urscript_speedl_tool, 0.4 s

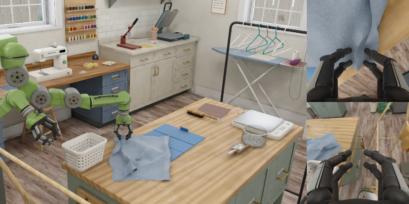R -422 761 1451, 72 64 -28, -47 14 -87, 28, tips 19 -22 146, 18 22 147, -18 22 147, -18 -22 147. L -138 1001 1970, 0 100 0, -100 0 -8, 28, tips 18 22 147, 18 -22 146, -18 -22 147, -18 22 147. Camera 1924, 2 36 93, 100 -5 0

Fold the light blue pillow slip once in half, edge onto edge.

speedl(in_tool([0.000, 0.000, 0.000, 0.00, 0.00, 0.00]), a=5) # right
rq_move(198) # right
set_thumb([0.000, 0.000, 0.000]) # right
set_index([0.000, 0.000, 0.000]) # right
set_middle([0.000, 0.000, 0.000]) # right
set_ring([0.000, 0.000, 0.000]) # right
speedl(in_tool([0.000, 0.000, 0.000, 0.00, 0.00, 0.00]), a=5) # left
rq_move(223) # left
set_thumb([0.000, -0.020, -0.001]) # left
set_index([0.000, 0.017, 0.000]) # left
set_middle([0.000, 0.019, 0.000]) # left
set_ring([0.000, -0.018, 0.000]) # left
